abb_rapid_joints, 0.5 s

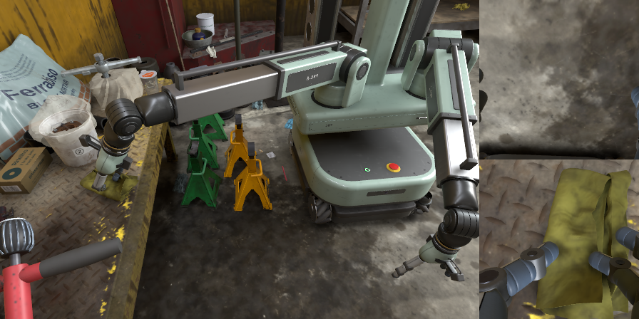R joints 59 97 271 -19 -73 140, 381 -884 482, -8 -50 -86, -96 28 -7, 38, tips 0 -9 146, 12 57 147, -12 35 146. L joints -20 72 157 0 -72 110, 566 -18 196, 0 0 -100, 0 -100 0, 126, tips 0 75 145, 12 -74 147, -12 -74 147. Torso joints 106. Camera 916 -546 1024, -73 3 -68, 8 100 -4
T_ROB_R: MoveAbsJ [59.4,96.5,271.4,-19.4,-73.2,139.5], vmax, fine, tool0;
T_ROB_R: g_MoveTo 37.9;
T_ROB_R: Set_thumb [0.0,-9.1,145.5];
T_ROB_R: Set_index [11.5,57.2,146.7];
T_ROB_R: Set_middle [-11.5,34.6,146.5];
T_ROB_L: MoveAbsJ [-20.0,72.3,156.8,0.0,-72.3,110.0], vmax, fine, tool0;
T_ROB_L: g_MoveTo 126.1;
T_ROB_L: Set_thumb [0.0,75.2,145.4];
T_ROB_L: Set_index [11.5,-74.1,146.5];
T_ROB_L: Set_middle [-11.5,-74.1,146.5];
Set_torso [106.0];

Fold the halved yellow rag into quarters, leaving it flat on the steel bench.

T_ROB_R: MoveAbsJ [59.5,96.2,271.0,-19.4,-72.9,139.6], vmax, fine, tool0;
T_ROB_R: g_MoveTo 38.1;
T_ROB_R: Set_thumb [0.0,-9.3,145.6];
T_ROB_R: Set_index [11.5,57.6,146.6];
T_ROB_R: Set_middle [-11.5,34.7,146.5];
